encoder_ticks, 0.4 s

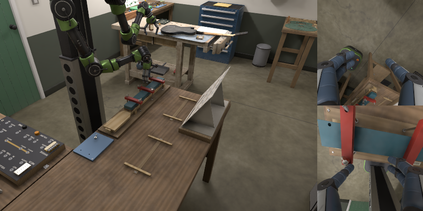R joints -52 11 93 31 -79 128, 337 203 981, 0 -1 -100, 26 -97 1, 78, tips 0 -47 145, 12 49 147, -12 48 147. L joints 98 19 111 39 -108 131, 79 700 1147, 0 0 -100, 87 50 0, 71, tips 0 45 145, 12 -43 146, -12 -44 146. Torso joints 782. Base. Camera 1129 -1088 1787, -39 72 -57, 88 48 2
1452,2169,3105,2401,1153,3504,78,0,-47,145,12,49,147,-12,48,147,3165,2266,3307,2489,822,3540,71,0,45,145,12,-43,146,-12,-44,146,782,0,0,2048

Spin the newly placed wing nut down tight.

1437,2185,3084,2397,1164,3511,84,0,-52,145,12,48,147,-12,48,147,3164,2266,3305,2488,823,3540,71,0,46,145,12,-43,146,-12,-43,146,782,0,0,2048
